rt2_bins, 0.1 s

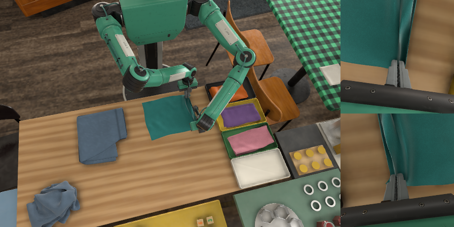R 407 129 16, 26 0 -97, -1 -100 0, 3. L 620 128 16, -26 1 -97, 1 100 0, 3. Base. Camera 1044 -190 1293, -39 13 -91, 25 97 3

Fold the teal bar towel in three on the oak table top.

0 128 127 130 129 127 128 247 128 127 130 130 128 128 247 128 128 128
